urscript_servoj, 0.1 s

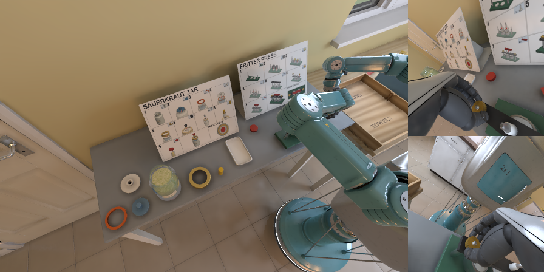R joints 97 17 -97 71 126 -96 -110, 447 -83 117, 0 -1 -100, -96 27 -1, 20, tips 15 30 124, 22 65 125, 4 65 125. L joints 110 16 -111 109 77 -102 151, 455 116 118, 0 0 -100, -51 -86 0, 21, tips 17 -30 124, 21 -65 125, 4 -65 125. Torso joints 296. Base. Camera 157 680 846, 50 -21 -84, -43 -90 -4
servoj([1.6903, 0.2983, -1.6908, 1.2412, 2.1923, -1.6836, -1.9253]) # right
rq_move(202) # right
set_thumb([0.015, 0.030, 0.124]) # right
set_index([0.022, 0.065, 0.125]) # right
set_middle([0.004, 0.065, 0.125]) # right
servoj([1.9200, 0.2751, -1.9392, 1.9101, 1.3518, -1.7781, 2.6344]) # left
rq_move(200) # left
set_thumb([0.017, -0.030, 0.124]) # left
set_index([0.021, -0.065, 0.125]) # left
set_middle([0.004, -0.065, 0.125]) # left
set_torso([0.296])
set_base([0.000, 0.000, 0.0000])

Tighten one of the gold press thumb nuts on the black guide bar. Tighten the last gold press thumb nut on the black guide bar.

servoj([1.6797, 0.3972, -1.6679, 1.3398, 2.2001, -1.5385, -1.7062]) # right
rq_move(240) # right
set_thumb([0.018, 0.058, 0.113]) # right
set_index([0.020, 0.043, 0.118]) # right
set_middle([0.005, 0.052, 0.121]) # right
servoj([1.9450, 0.3414, -1.9648, 2.0281, 1.2198, -1.6876, 2.4543]) # left
rq_move(241) # left
set_thumb([0.018, -0.054, 0.115]) # left
set_index([0.020, -0.049, 0.120]) # left
set_middle([0.005, -0.056, 0.122]) # left
